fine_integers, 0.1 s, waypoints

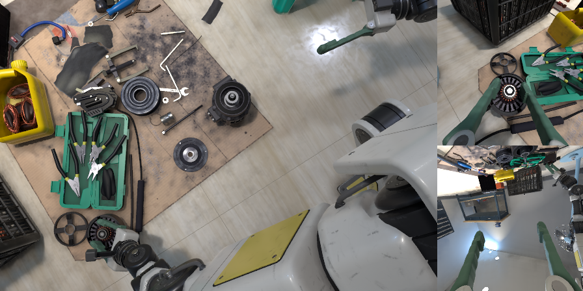R 508 69 368, 38 92 0, -92 38 -1, 124. L 374 809 90, 51 45 -74, 67 -75 0, 46. Camera 321 441 1191, 8 -4 -100, -53 -85 -1
50841,6944,36849,-9165,13636,9123,12399,37405,80912,8997,-25344,-9685,-9875,4643

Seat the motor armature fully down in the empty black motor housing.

50836,6935,36863,-9184,13574,9069,12399,37323,80835,10090,-25377,-9575,-9897,4643
